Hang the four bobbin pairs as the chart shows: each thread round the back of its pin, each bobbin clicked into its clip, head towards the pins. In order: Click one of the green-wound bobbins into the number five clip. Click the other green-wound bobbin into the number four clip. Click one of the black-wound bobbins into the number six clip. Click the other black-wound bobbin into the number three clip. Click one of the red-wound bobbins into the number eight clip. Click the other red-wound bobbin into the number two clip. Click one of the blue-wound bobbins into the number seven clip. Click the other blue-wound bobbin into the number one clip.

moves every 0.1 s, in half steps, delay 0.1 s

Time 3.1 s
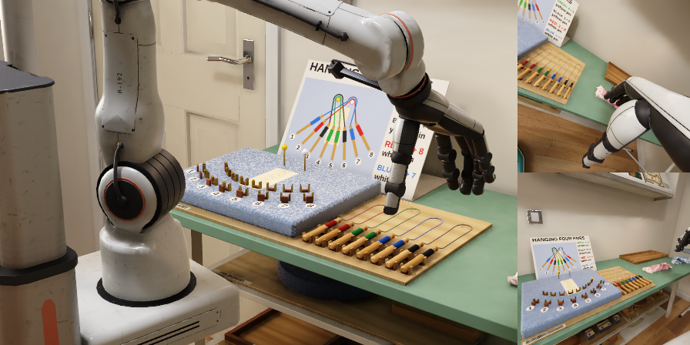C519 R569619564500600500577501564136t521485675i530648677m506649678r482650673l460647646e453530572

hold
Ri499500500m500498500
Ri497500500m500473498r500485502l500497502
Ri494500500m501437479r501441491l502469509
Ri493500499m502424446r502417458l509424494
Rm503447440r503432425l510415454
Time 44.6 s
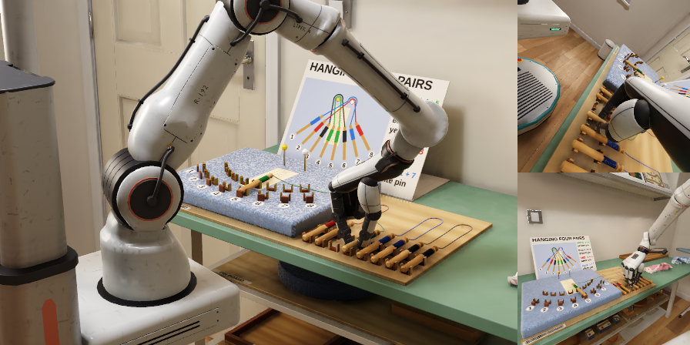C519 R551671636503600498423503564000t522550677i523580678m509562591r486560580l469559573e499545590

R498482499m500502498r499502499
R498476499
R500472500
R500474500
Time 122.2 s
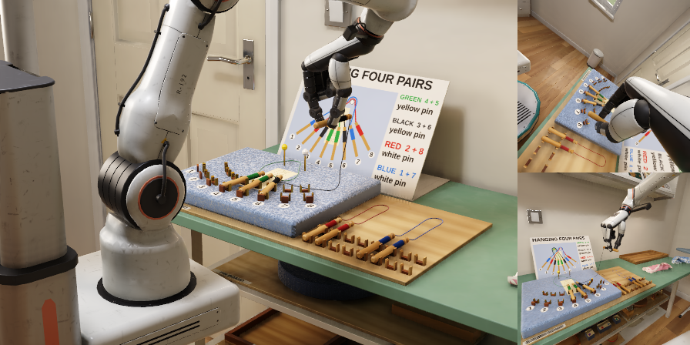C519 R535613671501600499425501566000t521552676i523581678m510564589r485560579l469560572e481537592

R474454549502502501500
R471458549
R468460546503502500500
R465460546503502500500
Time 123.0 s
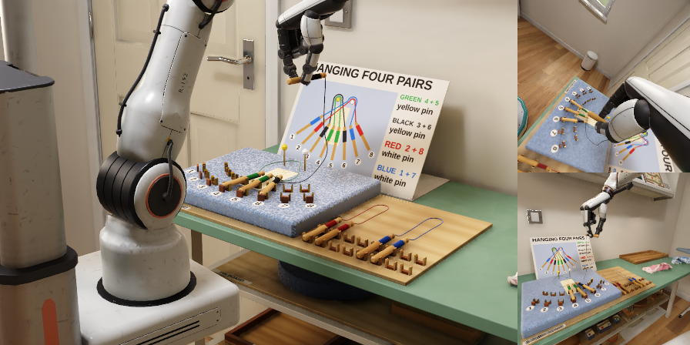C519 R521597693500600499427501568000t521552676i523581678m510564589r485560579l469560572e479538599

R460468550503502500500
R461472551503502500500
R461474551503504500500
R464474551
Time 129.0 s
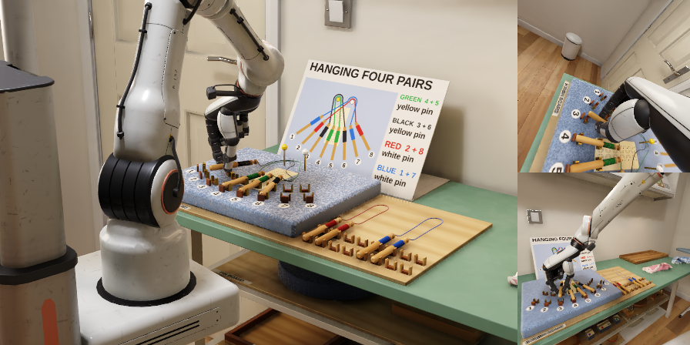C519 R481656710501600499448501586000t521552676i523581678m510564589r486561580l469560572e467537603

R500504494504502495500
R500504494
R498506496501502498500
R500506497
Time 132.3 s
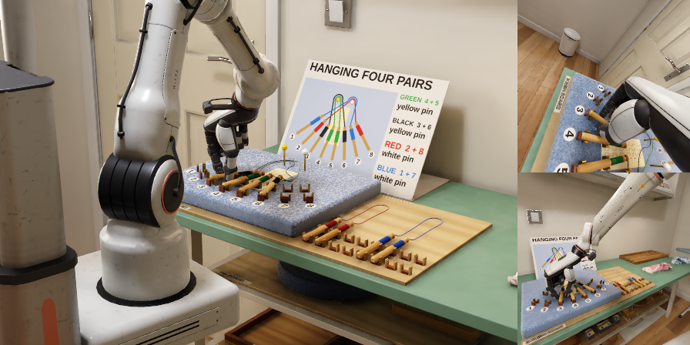C519 R481662709503600501450500587008t521546676i522588678m510563592r486560582l469558575e467537604

Ri500501500m500497507r500497509l501498507
Rt500499501m499501509l501499506
Ri500499500r500499507l501499505
Rm500502505r500500503
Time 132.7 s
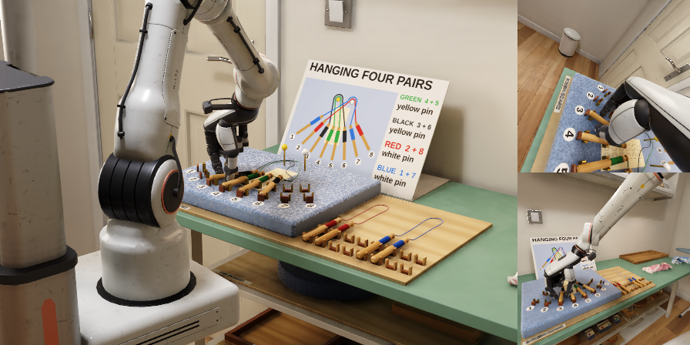C519 R481662709503600501450501587010t521544677i522589678m509561602r486557592l470556583e467537604

Rm500501503r500500502l500499501
hold
Rl500500501
hold
R501498496
hold
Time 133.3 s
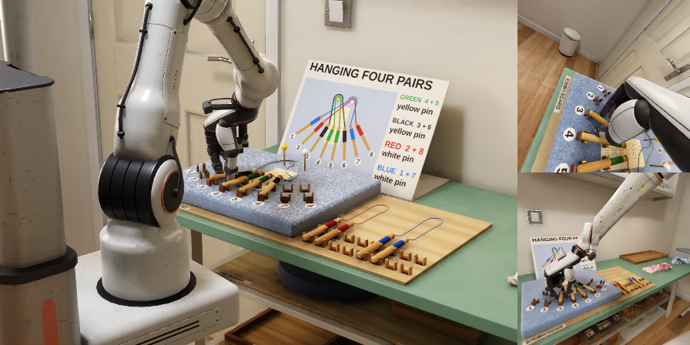C519 R481662709503600501450501587010t521544677i522589678m509562605r486557594l469555585e467537604

hold
hold
R498494496t500505500i500496500
R497492497t501506500i501495500
R497494497t501506500i501494500
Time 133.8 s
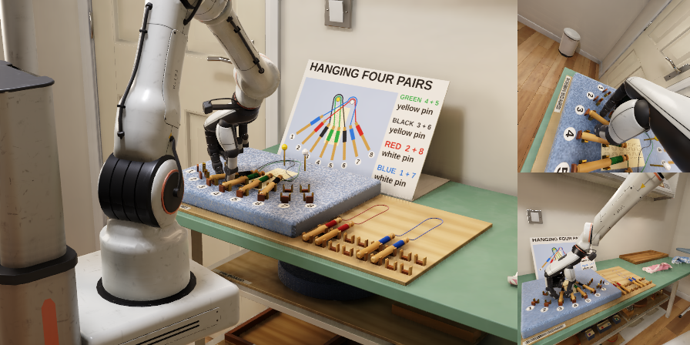C519 R481661709503600501450500587005t521548677i522586678m509562605r486557594l469556585e467537604

Rt500506500i500494500
Rt500505500i500494500
Rt500503499i500496499
Rt501508497i502491497m500500498r500500498l501500498
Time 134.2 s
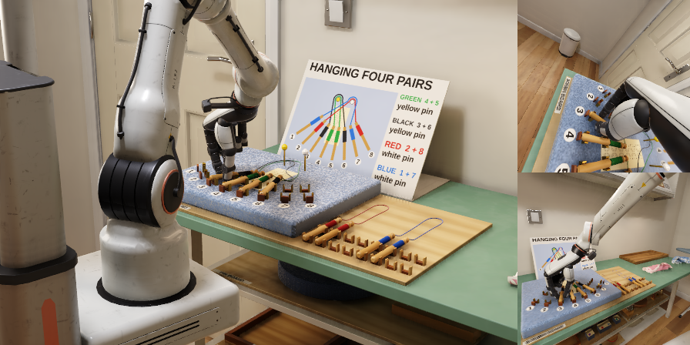C519 R481661709503600501450500587000t521552677i522583679m509562605r486557594l470556585e467537604

Rt501513495i502486495m500499495r500500496l501501496
Rt502515495i503484494r500500496
Rt501516495i502483494m500500495r500500496l501501496
Rm500500495r500500496l501501497
Ri503484495r500501496l501501497
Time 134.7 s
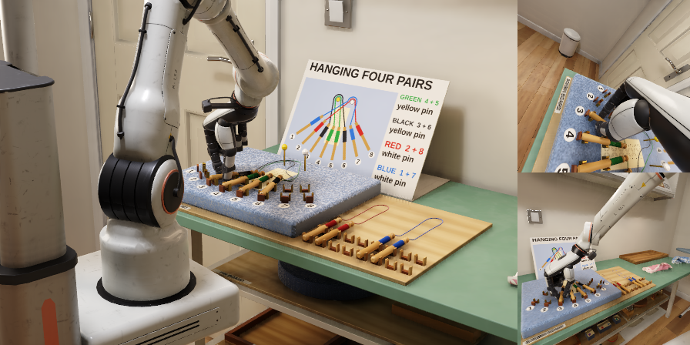C519 R481661709503600501450500587000t521552677i522582678m509562599r486557588l470557580e467537604

Rm500500496r500501496l500501497
Rm500500496r500501496l500500497
Rm500500496r500501496l500500497
Rm500500496r500501496l500501497
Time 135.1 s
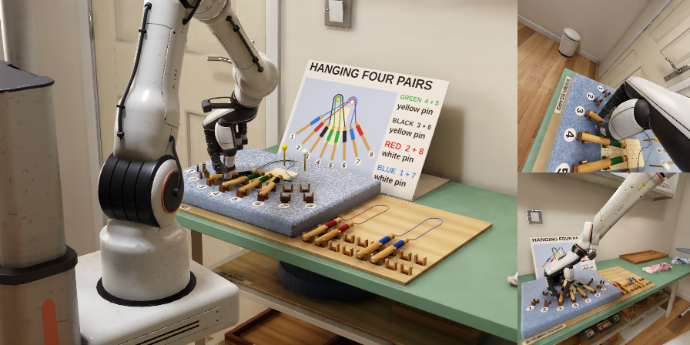C519 R481661709503600501450500587000t521553677i523582679m509562594r486558583l470558576e467537604

hold
R500496497m500501497r499502498l500501498
R500494497
R500492497
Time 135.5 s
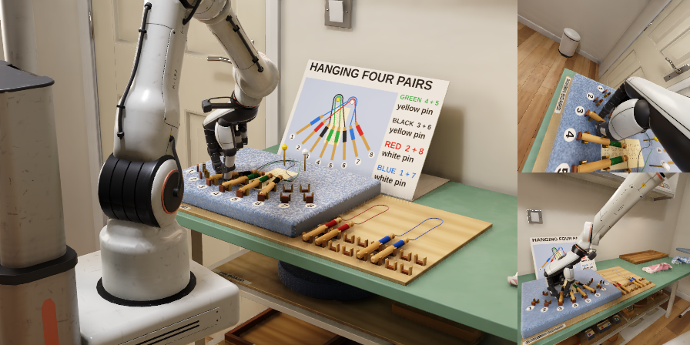C519 R481661709503600501450500587000t521553677i523582679m509563590r486560580l469559572e467537603

R500490497
R501486498
R501486498
R500486497
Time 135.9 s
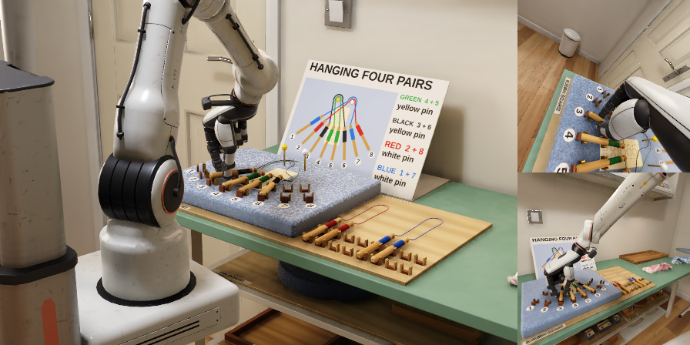C519 R481659709503600501450500587000t521553677i523582679m509563589r486560580l469559572e466536602

R498486496
hold
R500496497
hold
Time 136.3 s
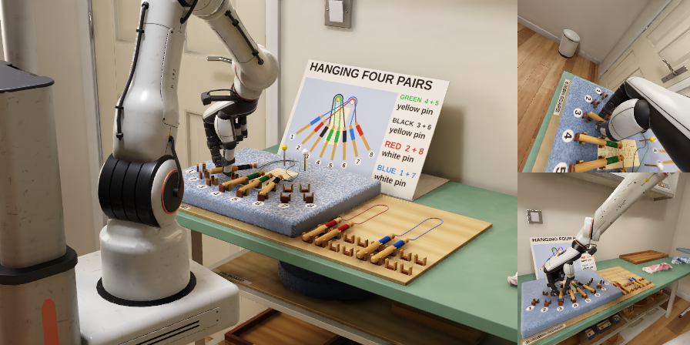C519 R481657709503600501450500587000t521553677i523582679m509563589r486560580l469559572e466536602

hold
R500500497501500498500
R500502497503502497500
R498504499503504497500
R498506499503504497500
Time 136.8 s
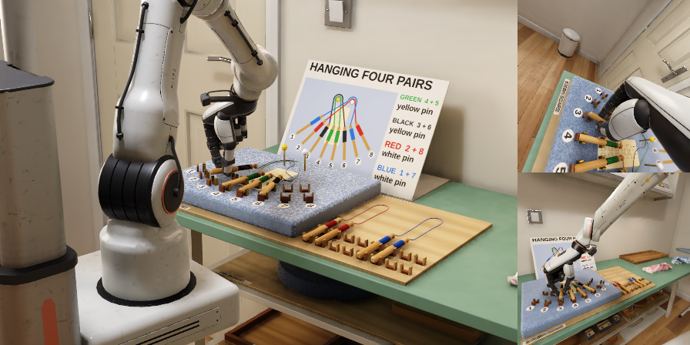C519 R481658709505600502451500587000t521553677i523582679m509563589r486560580l469559572e465536601

R500506497503502497500
R501506498
R501506498t503515495m500501499r500501499
R501508498
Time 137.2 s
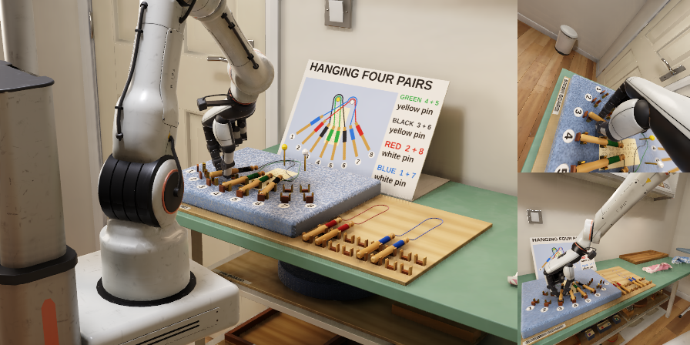C519 R481659709506600503452500588000t521553677i523582679m509563589r486560580l469559572e465536601

R500504497
R500502497
R500502497
R500504497
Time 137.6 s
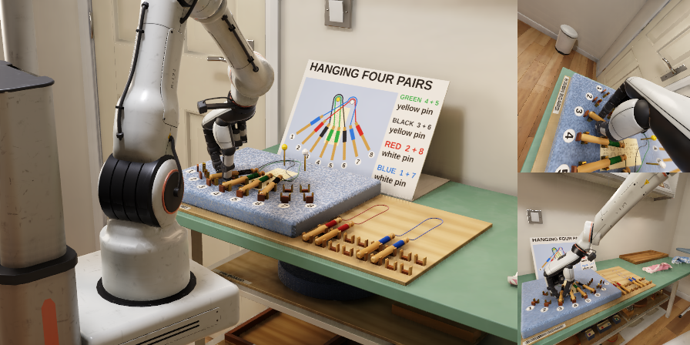C519 R481661709506600503452500588000t522553677i523582679m509564589r486561579l469559572e466536602

R500504497
R500502497
R500502497
R500502497
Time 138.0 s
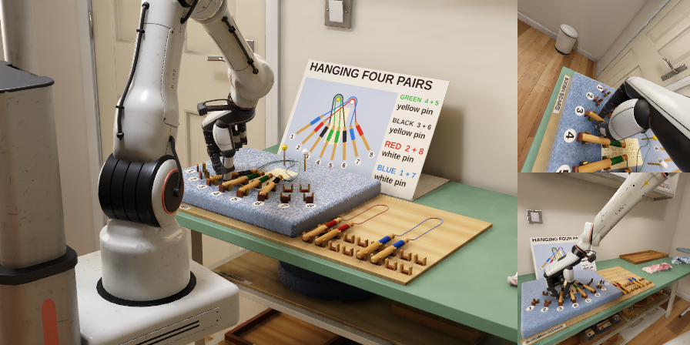C519 R481662709506600503452500588000t522553677i523582679m509564589r486561579l469559572e466536603

hold
hold
hold
hold
hold
hold
hold
hold
R500502497
hold
R500504497
hold
R500504497
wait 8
R500502497
hold
hold
R500498497
hold
hold
hold
hold
hold
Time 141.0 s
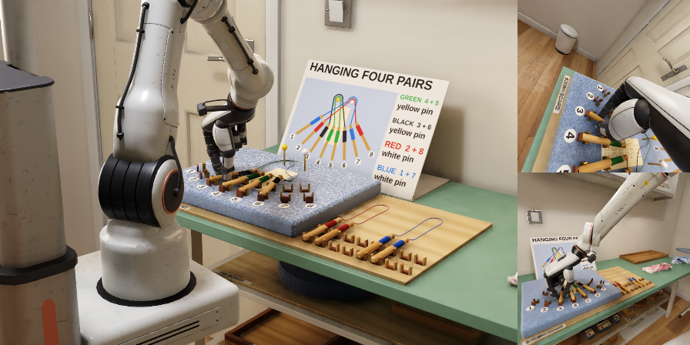C519 R481662709506600503452500588002t521551677i523583679m509564589r486561579l469559572e466536602

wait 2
Rt501511497i501488496
Rt500503499i500497499
Rt500499500i500501500
Rt500499500i500501500
Rt500498500i500502500
Rt500498500i500502500
Rt500494500i499506500m500500503r500499502l500499502
Rm500498507r500498506l500498505
Rm500496508r500498505
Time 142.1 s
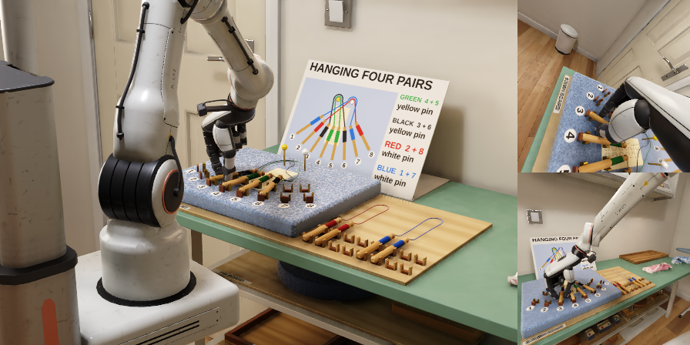C519 R481662709506600503452500588010t521545677i522588679m509563592r486559582l469558574e466536603

Ri499500500m500500507r500498509l501498507
Ri500499499m500501506r500500506l501500505
Rm499501506r500501505l500500504
Rm499500503r500500503l500500502
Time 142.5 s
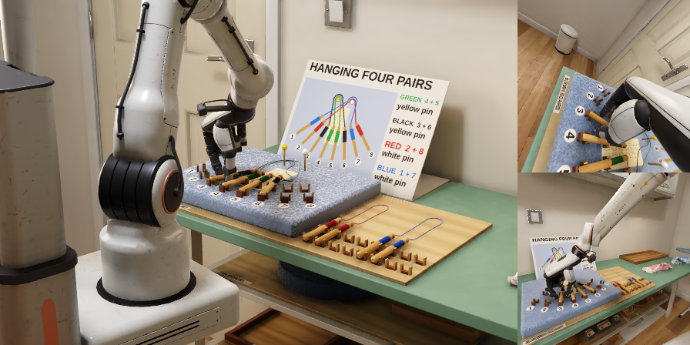C519 R481662709506600503452500588010t521544677i522589678m509562601r486558590l469557581e466536603

Rm500500503l500500502
Rm500500503r500499502l501500502
Rr500499502l501499502
hold
R500494497t500498500i499502500m500500501
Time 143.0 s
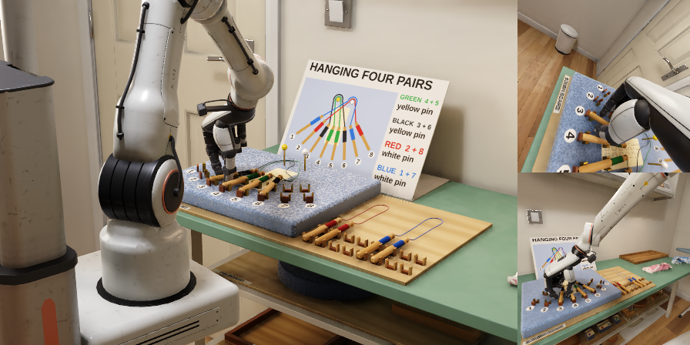C519 R481662709506600503452500588010t521544677i522589678m509562605r486557594l470556585e466536603

R500478497
R500462497
R500454497
R498456496
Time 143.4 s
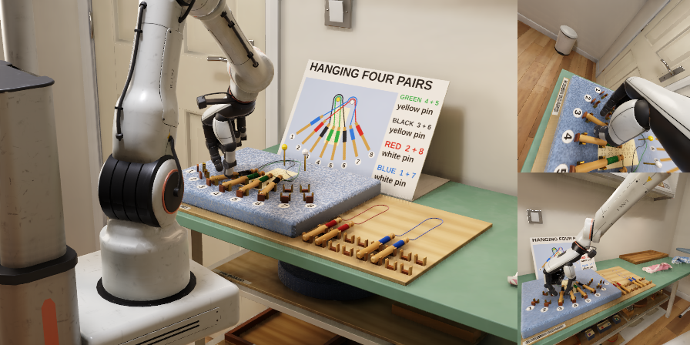C519 R481655709506600504452500588013t521542677i522590678m509562606r486557594l470555585e464535599

R500474497
hold
hold
R500498497
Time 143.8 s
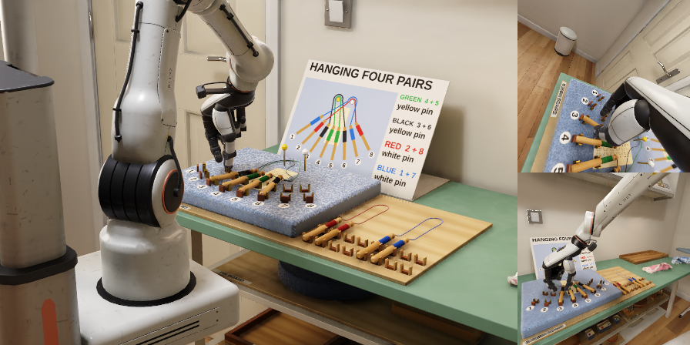C519 R480652709506600503452500588013t521542677i522590678m509562606r486557594l470555585e464534598

R501496496500502500500t500497500i500503500
R509492489499506502500t500492500i500509500
R519488482497512503500t500487500i499514500
R533482471498520506500t500484500i499517500
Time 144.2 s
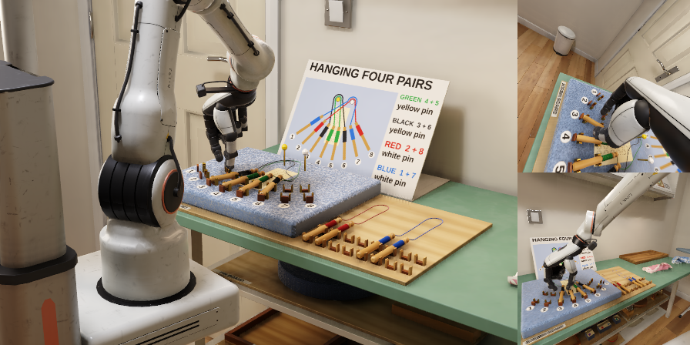C519 R482651707505600502456500590025t521534677i522599678m509562606r486557594l470555585e463534596

R543480463498526509500t501483500i500517500
R545480457496528510500t500482500i500517500
R544482456495528509500t500482500i500517500
R545486454496528507500t500482500i500516500
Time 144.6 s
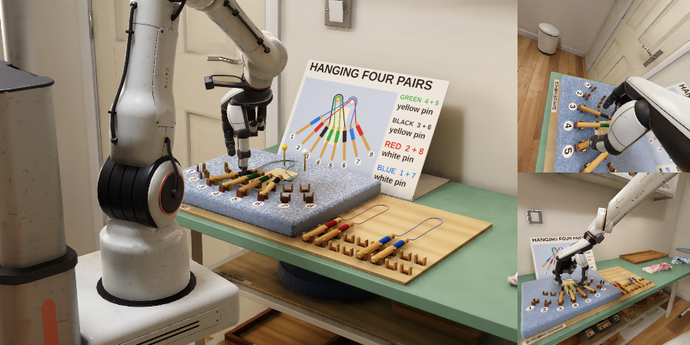C519 R491647699498600500476500597059t521512677i521622678m509562606r486557594l470555585e462532589

R548488454498528506500t500483500i500516500
R549490453498530506500t500483499i500514500
R549492453496530507500t500486498i500511499
R549496450498528506500t500492499i500508499
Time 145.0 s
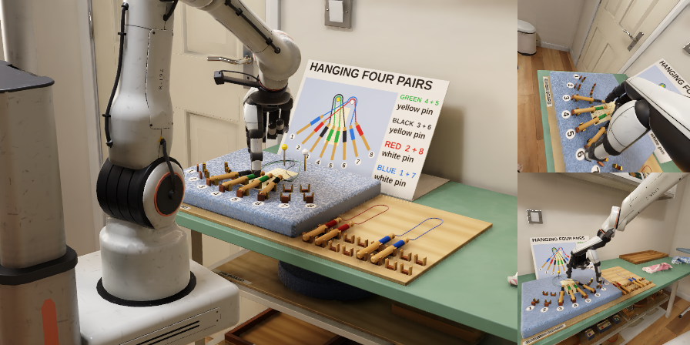C519 R502645688491600500500500600093t521488676i521643678m509562606r486557594l470555585e460531582

R549500450499528504500
R549500453499528504500
R549500453499530504500
R549504453499530504500
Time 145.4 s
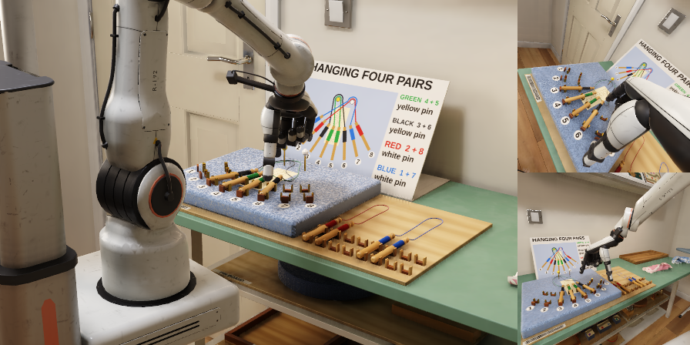C519 R512645678487599503523500597096t521486676i521645677m509562606r486557594l470555585e458530577

R549510450502528504500
R549512453502528504500
R548514451500530503500
R549516450500530503500
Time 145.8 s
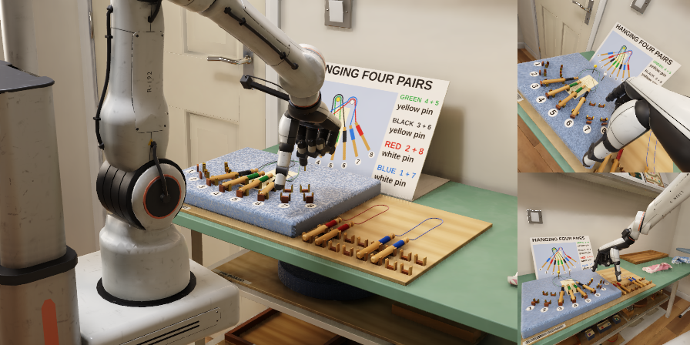C519 R521647669484598507541500591096t521486676i521645677m509562606r486557594l470555585e457530575

R552522447500528503500
R550530451500526503500
R545538457499526502500
R533542468498518499500
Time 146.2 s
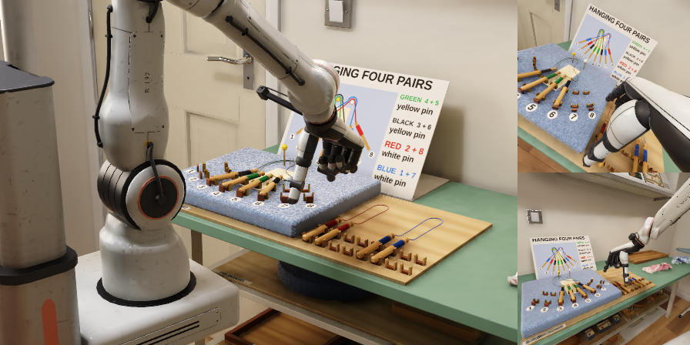C519 R533655658483598512560501580096t521486676i521645677m509562606r486557594l470555585e458530575

R523544477497512497500
R513534485
R505524491498504499500
R503510497
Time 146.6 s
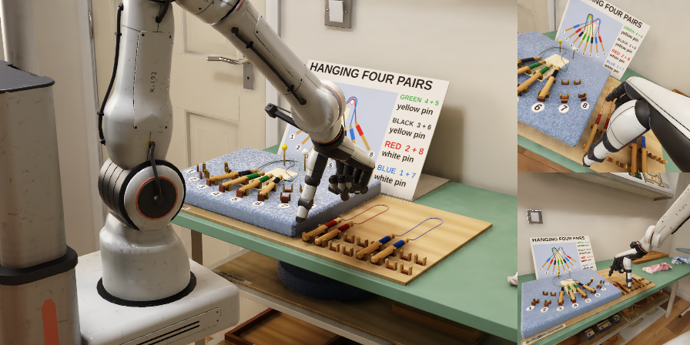C519 R535661656484598512564501577096t521486676i521645677m509562606r486557594l470555585e463531578

hold
R498500499
R498500499
hold
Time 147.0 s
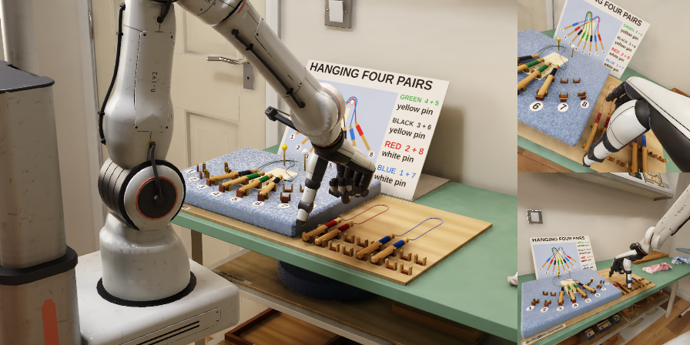C519 R536662656484598512564501577096t521486676i521645677m509562606r486557594l470555585e463531578

hold
hold
R499498502
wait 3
R498502499
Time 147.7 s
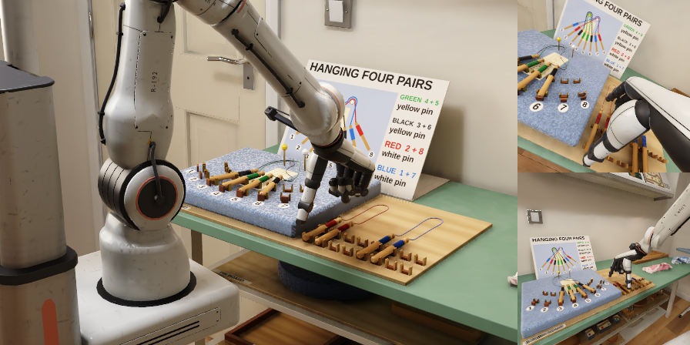C519 R536662656484598512564501577096t521486676i521645677m509562606r486557594l470555585e463531578

R498508499
R498512499501500498500
R498512496
R498510496
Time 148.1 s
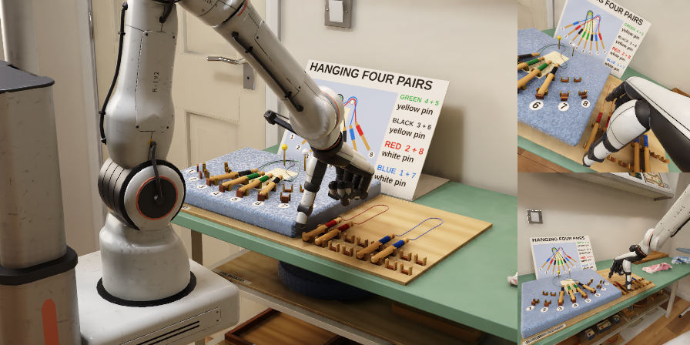C519 R535664656485598512564500577096t521486676i521645677m509562606r486557594l470555585e464531579

R500508497
R498510499
R498510499
R498510499
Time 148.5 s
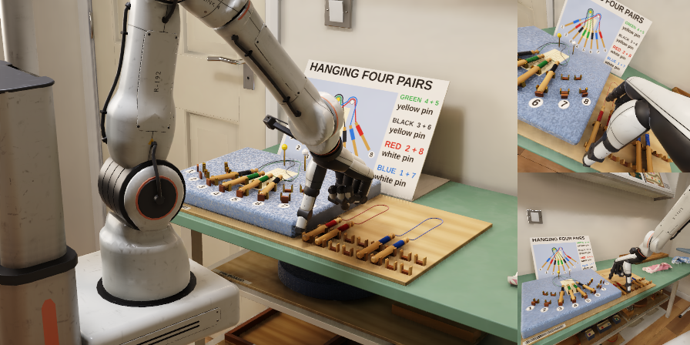C519 R535667656485598512564500577096t521486676i521645677m509562606r486557594l470555585e466531580

R498510499
R498510499
R498510499
R500510500
